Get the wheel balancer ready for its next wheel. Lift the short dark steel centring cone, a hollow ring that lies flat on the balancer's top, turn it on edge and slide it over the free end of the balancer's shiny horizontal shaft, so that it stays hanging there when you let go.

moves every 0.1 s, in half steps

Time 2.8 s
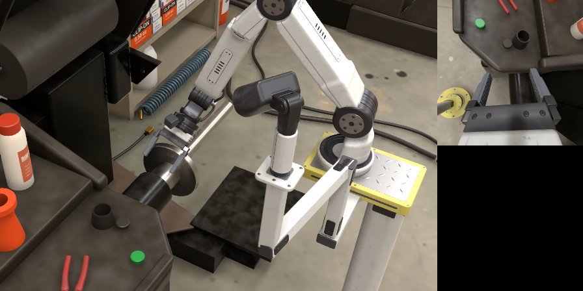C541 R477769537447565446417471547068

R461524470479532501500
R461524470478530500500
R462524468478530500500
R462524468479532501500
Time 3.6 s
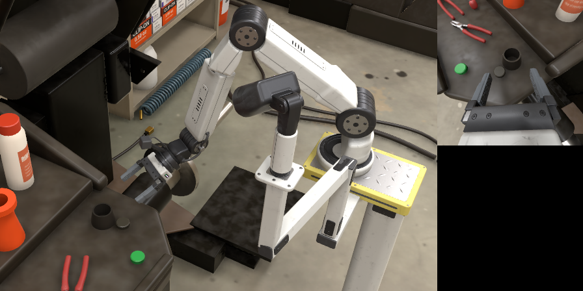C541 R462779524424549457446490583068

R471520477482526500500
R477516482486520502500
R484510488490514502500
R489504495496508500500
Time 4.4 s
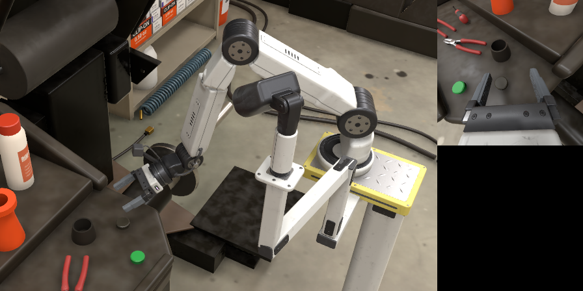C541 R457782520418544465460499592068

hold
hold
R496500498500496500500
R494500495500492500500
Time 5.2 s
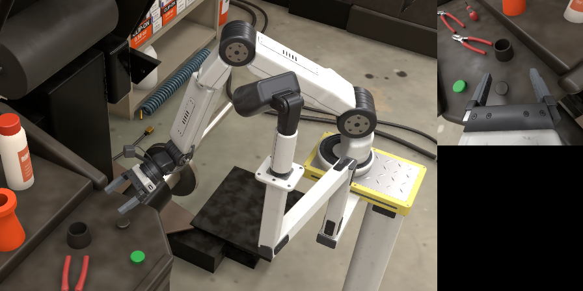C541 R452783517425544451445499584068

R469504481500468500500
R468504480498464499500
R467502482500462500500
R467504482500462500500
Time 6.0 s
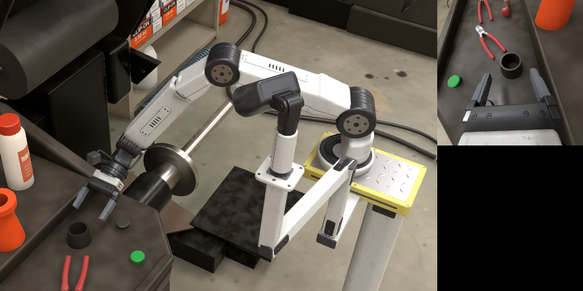C541 R439785509456544422412500548068

R478528472500484500500
R482536469
R484536468
R485530471500500500500
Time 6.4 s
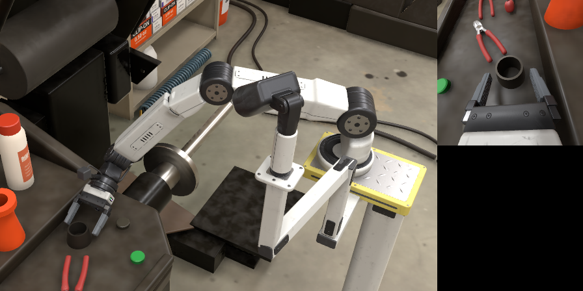C541 R434792502462544419409500542068

R487522476
R491514482
R496508489
hold
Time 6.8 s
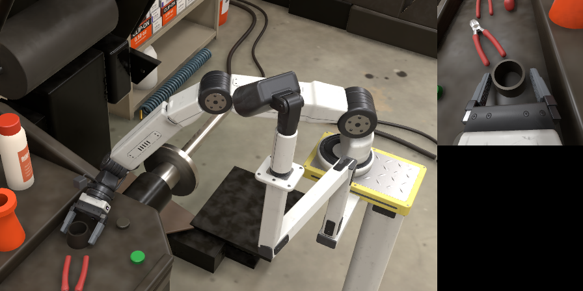C541 R433795499463544418409500542068

hold
R500500500500500500460
R500500500500500500460
R500500500500500500460
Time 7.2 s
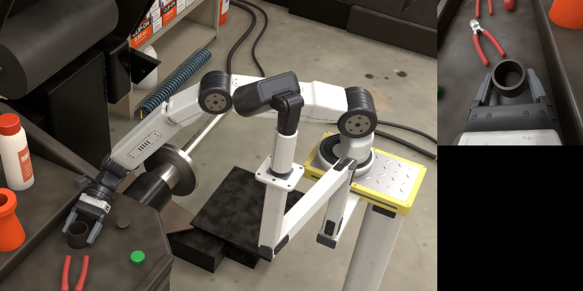C541 R433795499463544419409500542058

R500500500500500500490
R500500500500500500490
R500500500500500500490
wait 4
R501482503
R503464508
R505444518
R512438526
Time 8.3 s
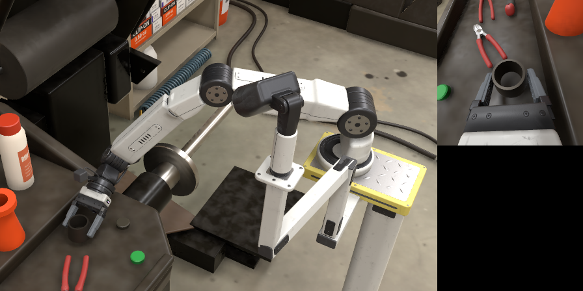C541 R434789501463544419409500542058

R514446527
R512464521
R506482512
R503492504
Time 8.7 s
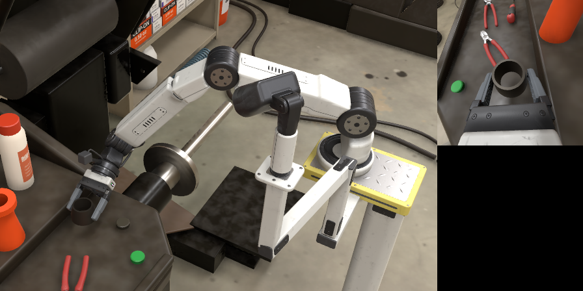C541 R436781505463544419409500542058

hold
hold
hold
R506500514503502499500
R517504533505502498500
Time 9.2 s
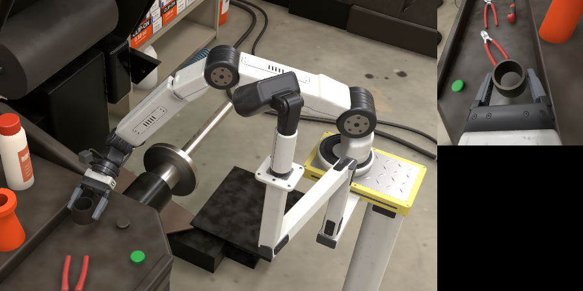C541 R437781506462545419409500542058

R528506553511502496500
R538506569513504495500
R546506584516506494500
R551508596519506493500
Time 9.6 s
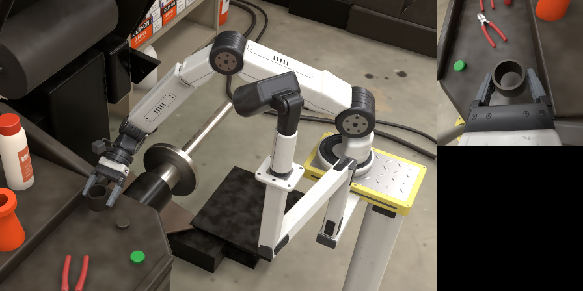C541 R443782518462552424410499544058

R551508600520506492500
R551508600520506492500
R552506599520506492500
R553506597520506492500
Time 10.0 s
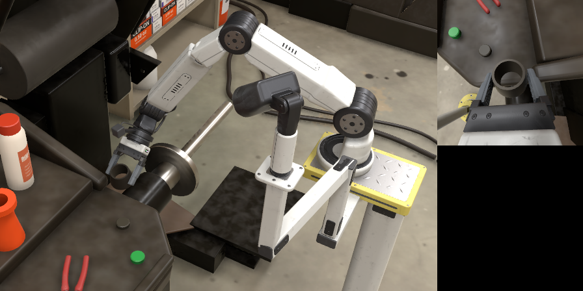C541 R455784541462566435413497549058

R554504599520506492500
R553504601520506492500
R553504601521506493500
R554506599521506493500
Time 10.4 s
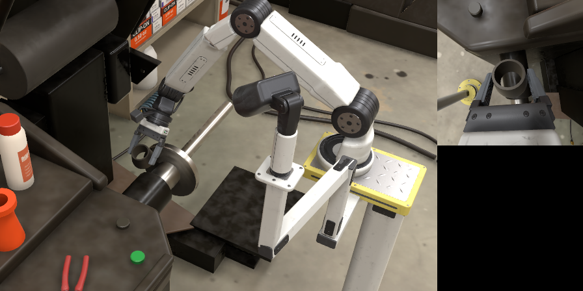C541 R467785562463577448415494552058

R555506602520506492500
R555506607520506492500
R554506604520506492500
R554508599521506493500
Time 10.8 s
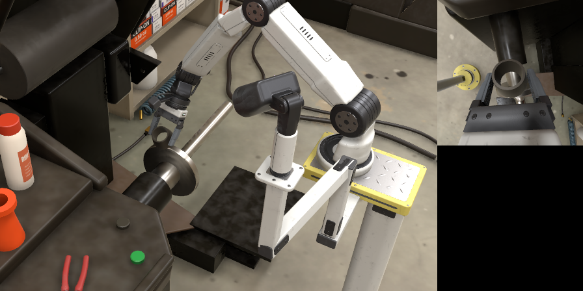C541 R478786584466585461417492555058

R553510601521506493500
R553514601520506492500
R553524601520506492500
R551532600520506492500
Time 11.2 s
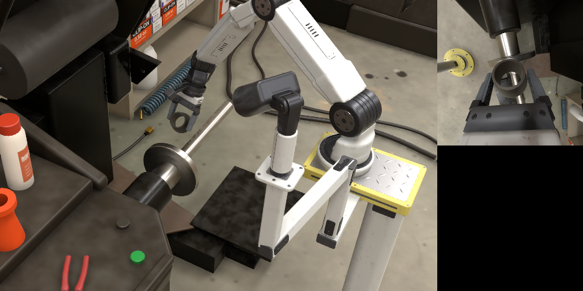C541 R490790605469592475418488557058

R551534600519506493500
R550534600519506493500
R552534599520506492500
R552530599521506493500
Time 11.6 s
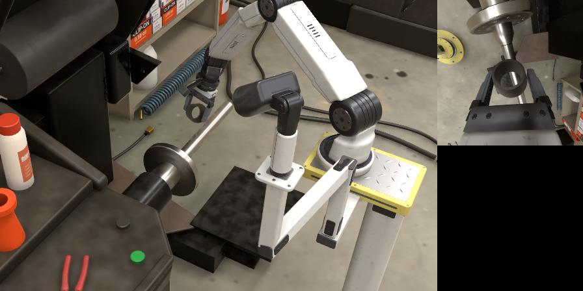C541 R501797626474596490420485558058

R554528599520506494500
R554528599519506493500
R551530598520506492500
R548532594520506492500
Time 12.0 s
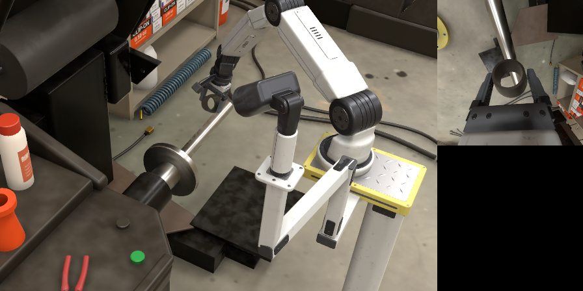C541 R511803644478597502422481559058

R549534597521506493500
R551534600520506494500
R550532600519506493500
R551528598520506492500
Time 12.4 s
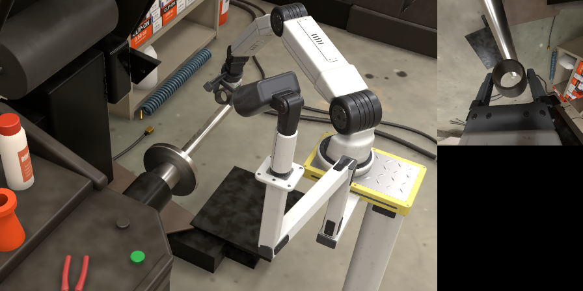C541 R522810665483597517423476559058

R551526596521506493500
R550528595520506494500
R541536584521506493500
R532546571522508491500
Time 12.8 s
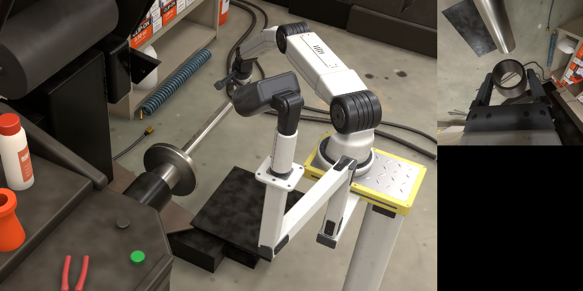C541 R533818687491594533424472559058

R515558547524508492500
R499562524523506493500
R490552506519504493500
R488536501513504495500
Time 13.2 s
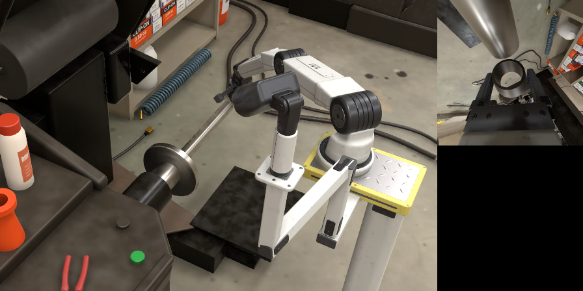C541 R535830693498588547425467558058

R491518500
R496506500
hold
hold
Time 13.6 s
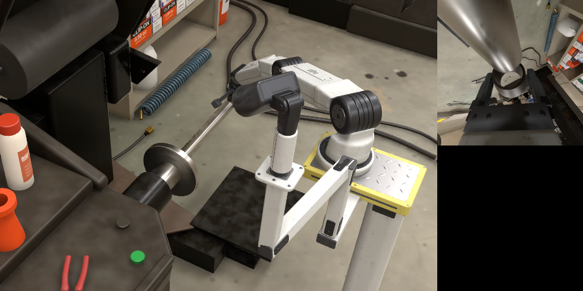C541 R534833693499587550426466558058

hold
R498500499
R496504498501500503500
R495506496
R495508496501498503500
R493506497
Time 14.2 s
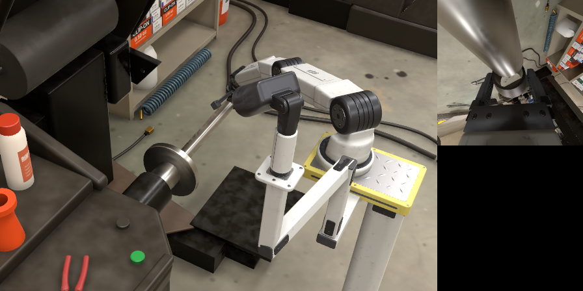C541 R533834693497586550426464557058

R494506495
R494504495
R495504496
R495500496501500498500
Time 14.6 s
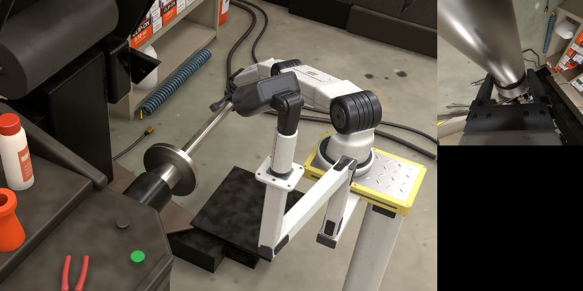C541 R532836692497586550426464557058

R494498495499500497500
R494496495
R495498493
R495496497
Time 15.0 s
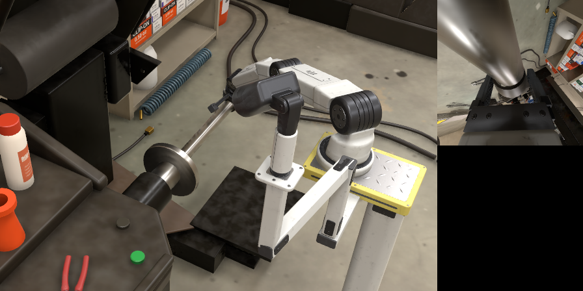C541 R531835690498587550425465557058

R495498497
R493498497501498498500
R493498497
R495498497501496498500
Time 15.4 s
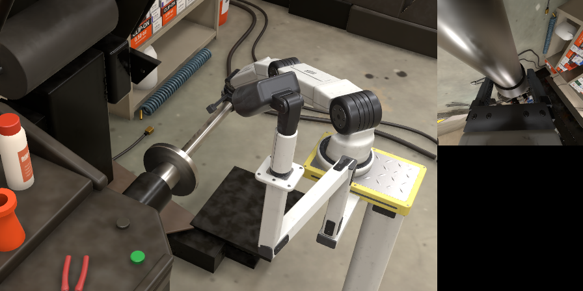C541 R530835690498587550424466556058

R495496497503494499500
R494496495504492497500
R493496492502490496500
R493498492500490496500
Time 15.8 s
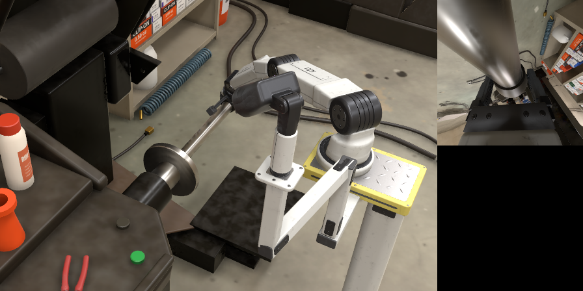C541 R529835688497586551421467551058

R495498493500492496500
R496498494500494496500
R497498492501494494500
R496498494500494496500
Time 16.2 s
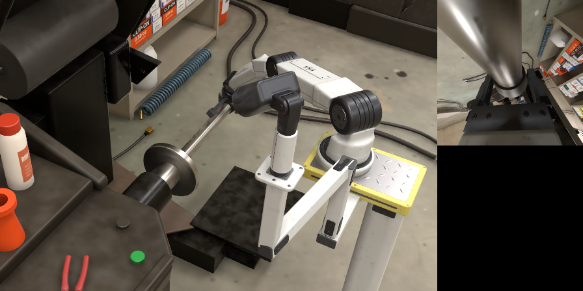C541 R528835687497586551417470547058

R497498496
hold
hold
R496498494499498497500
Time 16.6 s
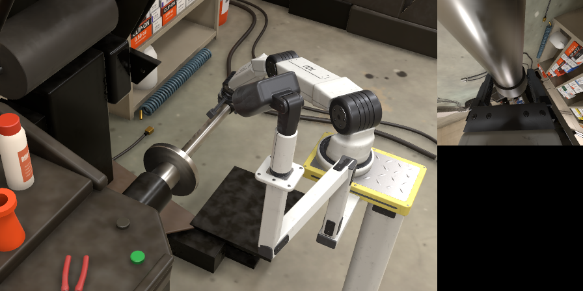C541 R527835686497586551416470546058

R493498488500498496500
R487498480500498496500
R485498475498498495500
R483498465497500496500
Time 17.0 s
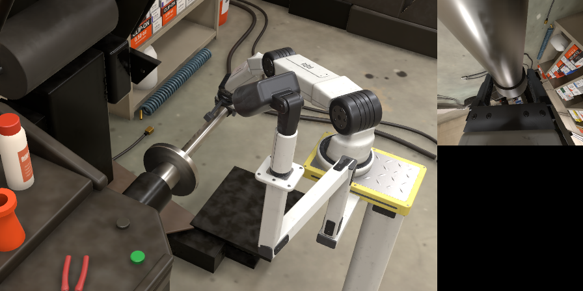C541 R525835683499587550414474544058

R478498458497500496500
R473498449496500494500
R472498444496500494500
R471500441498500495500
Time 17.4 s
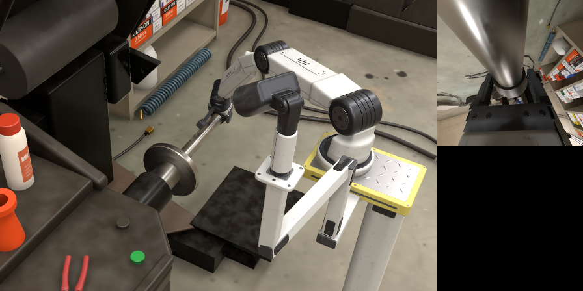C541 R520835672503588548413478545058

R474500443498500495500
R478502454498500495500
R483502465497500496500
R489502477
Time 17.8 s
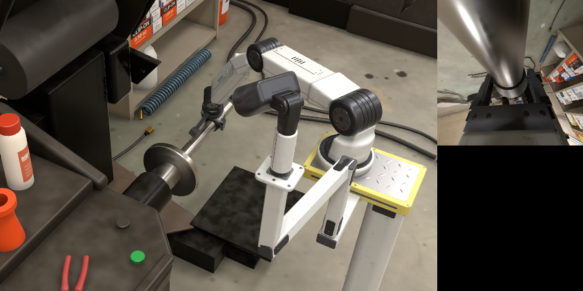C541 R515835663506588547413481545058

R493502488498500499515
hold
hold
hold
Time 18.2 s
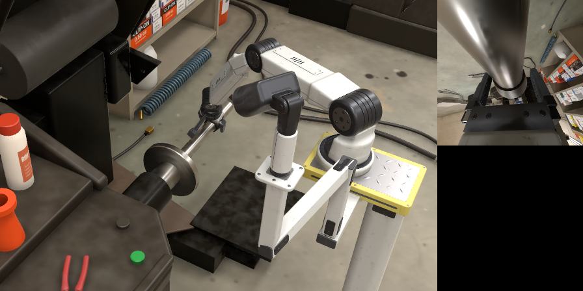C541 R514835661506589546413482546068

hold
R500500500
hold
hold
